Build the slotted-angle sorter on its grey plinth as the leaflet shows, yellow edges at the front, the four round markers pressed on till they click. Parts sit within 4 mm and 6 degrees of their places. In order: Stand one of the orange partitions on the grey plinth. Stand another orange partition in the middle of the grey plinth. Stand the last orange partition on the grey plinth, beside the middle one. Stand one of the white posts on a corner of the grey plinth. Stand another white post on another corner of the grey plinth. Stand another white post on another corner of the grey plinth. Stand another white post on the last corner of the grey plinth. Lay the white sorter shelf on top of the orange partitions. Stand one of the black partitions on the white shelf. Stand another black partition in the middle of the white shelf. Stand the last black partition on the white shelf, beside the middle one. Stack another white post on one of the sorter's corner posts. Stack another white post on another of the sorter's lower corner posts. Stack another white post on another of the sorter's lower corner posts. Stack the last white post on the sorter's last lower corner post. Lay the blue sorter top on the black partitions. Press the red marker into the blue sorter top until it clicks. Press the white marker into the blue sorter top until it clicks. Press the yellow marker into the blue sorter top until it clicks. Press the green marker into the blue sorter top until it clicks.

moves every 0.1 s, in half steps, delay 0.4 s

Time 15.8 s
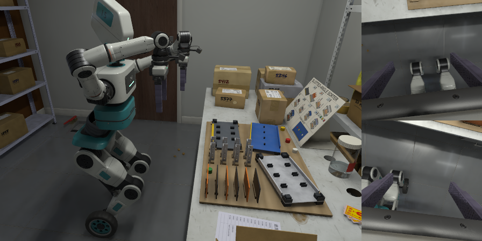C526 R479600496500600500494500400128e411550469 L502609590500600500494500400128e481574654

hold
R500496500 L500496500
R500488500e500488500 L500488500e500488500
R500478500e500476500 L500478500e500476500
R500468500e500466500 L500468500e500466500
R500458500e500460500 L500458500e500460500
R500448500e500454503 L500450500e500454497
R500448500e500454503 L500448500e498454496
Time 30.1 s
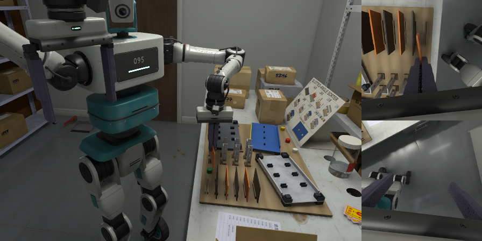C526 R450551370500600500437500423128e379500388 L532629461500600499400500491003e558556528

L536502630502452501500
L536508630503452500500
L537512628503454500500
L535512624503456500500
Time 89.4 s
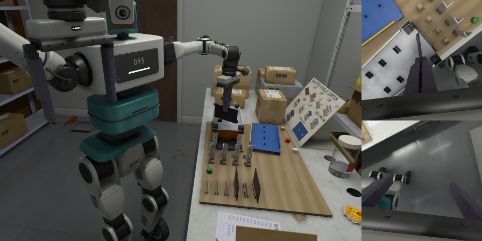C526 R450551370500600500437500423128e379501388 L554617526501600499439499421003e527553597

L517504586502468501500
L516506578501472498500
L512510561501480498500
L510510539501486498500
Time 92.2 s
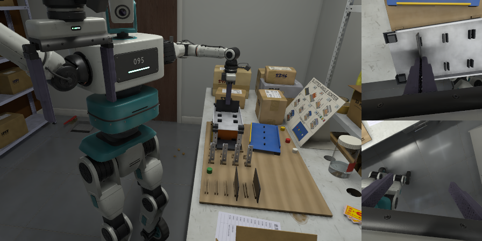C526 R450551370500600500437500423128e379501388 L563626567500600500489500401003e501561609

hold
hold
hold
L500478500
L500458497500502500504
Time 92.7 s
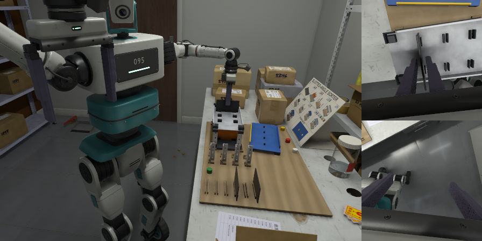C526 R450551370500600500437500423128e379501388 L563626567500600500489500401020e501561609

L498452483501506498500
L498460462500514500500
L498476426500528500500e547492487
L496494394500538500500e571486476
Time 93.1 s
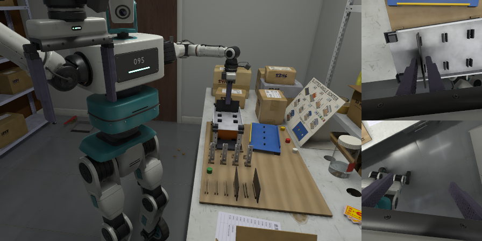C526 R450551370500600500437500423128e379501388 L563624567500600500489500401020e501561609

L493512376502544501500e586478467
L493524370500546500500
L493528370499546502500
L494532371499546502500
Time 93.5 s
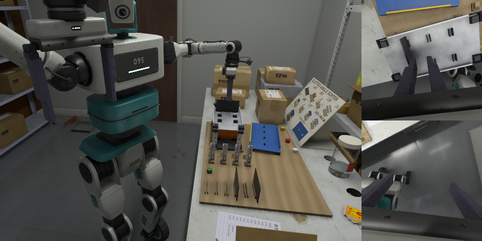C526 R450551370500600500437500423128e379501388 L563616556501600500473500404024e506559608

L494532371497546500500
L494532371497546500500e588474404
L495532370497546500500e584476391
L495532370498546499500e574482385
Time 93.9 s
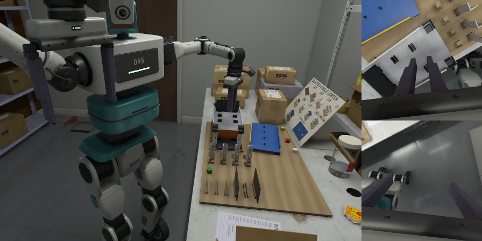C526 R450551370500600500437500423128e379501388 L561621528500600501442501418024e527554597

L495534370498546499500e562494377
L495534370497546500500e548502371
L496532373497546500500e534506376
L496532375497544500500e522510376
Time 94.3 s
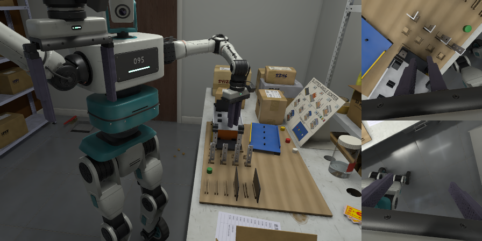C526 R450551370500600500437500423128e379500388 L559628500500600501418500443024e547548576

L498530382497542497500
L499532391497540497500
L498532401498536499500
L500532412497530500500
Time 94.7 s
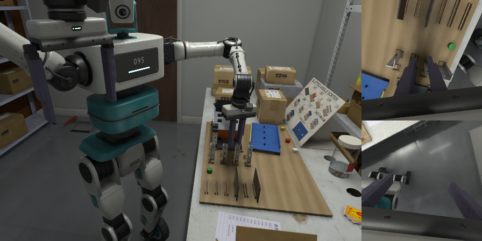C526 R450551370500600500437500423128e379501388 L557635472499600501403500475024e558548547

L502528434496522499500
L503524461497514497500
L504514483
hold
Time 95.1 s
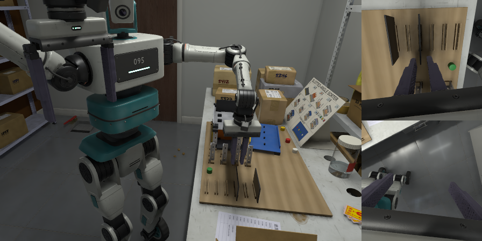C526 R450551370500600500437500423128e379501388 L555642449500600501400500503024e558552523

hold
hold
hold
L500518500
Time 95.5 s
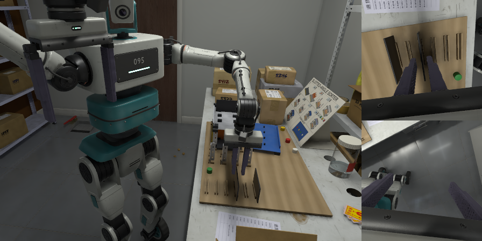C526 R450551370500600500437500423128e379501388 L555646442500600500401500512024e556556513

L498536499500502500500
L498542499e496516489
L500534500500500500476
L500520500
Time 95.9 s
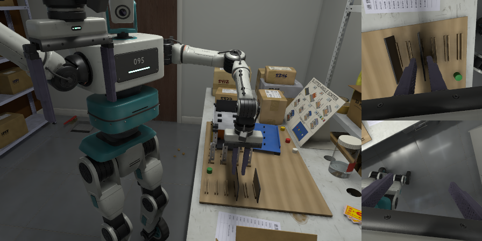C526 R450551370500600500437500423128e379501388 L556646442500600500401501512024e556556514

hold
hold
hold
hold
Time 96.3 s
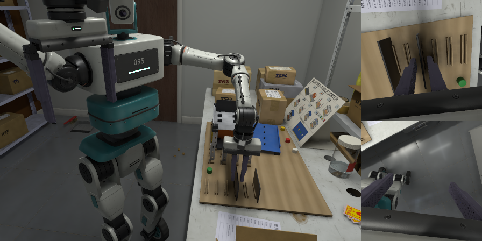C526 R450551370500600500437500423128e379501388 L555655442500600500401500512024e555560512

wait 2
L500478500
L501454506500498500500
L501428524500490500500
L503412547500480500500
L505410576502470501500e514446581
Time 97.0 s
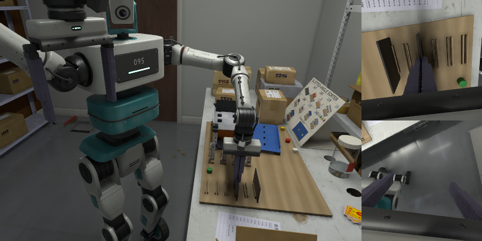C526 R450551370500600500437500423128e379501388 L555655442500600500401500512003e555560512

L503420601502460501500e509450603
L503434616500452503500e500464617
L506450626502448504500e490478623
L506458632503446503500
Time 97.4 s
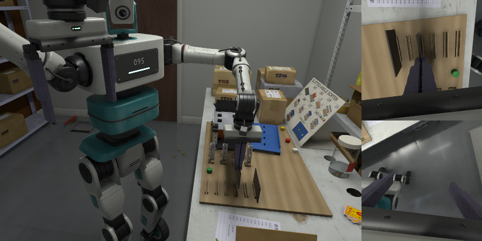C526 R450551370500600500437500423128e379501388 L556643445501600499400501507003e557553520

L505466633503446503500
L505472633502446501500
L505476633502446501500
L505480633502446501500
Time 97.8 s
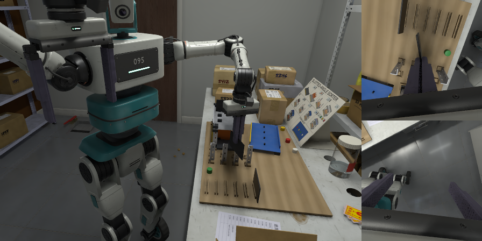C526 R450551370500600500437500423128e379501388 L557626470501600499404500471003e558544545

L504484627503446503500
L505486623503448503500
L505488617502452501500
L504492612503454500500e417534564
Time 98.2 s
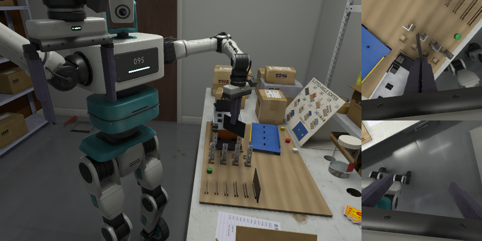C526 R450551370500600500437500423128e379501388 L559619499501600499423500436003e548546574

L504496606503456500500e424532549
L506502598502460501500e430530538
L504510586502466501500e438526529
L503520562502476501500e456516519
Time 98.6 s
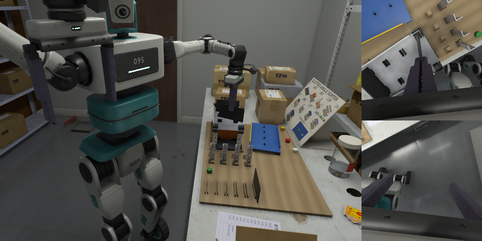C526 R450551370500600500437500423128e379501388 L560616522500600499449499414003e530552595

L502524535503484500500
L501516514
hold
L499500502
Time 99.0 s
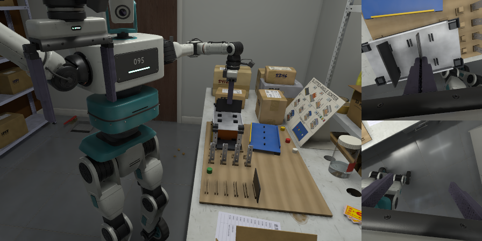C526 R450551370500600500437500423128e379501388 L561616546500600499481499402003e514559604

hold
L500502500
L500510500
L497518500
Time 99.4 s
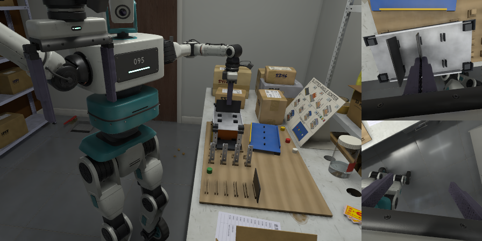C526 R450551370500600500437500423128e379501388 L562619551500600500488500401003e511560606

L497520500
L500518500
L500518500
L500518500500500500517
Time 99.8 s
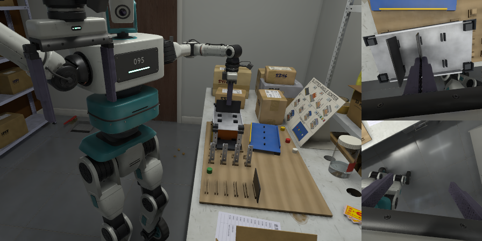C526 R450551370500600500437500423128e379501388 L562620551500600500488500401003e511560606

hold
L500502500
hold
hold
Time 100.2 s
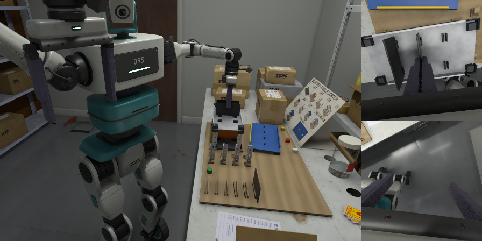C526 R450551370500600500437500423128e379501388 L561624551500600500488500401003e510559606

hold
hold
hold
L500480500
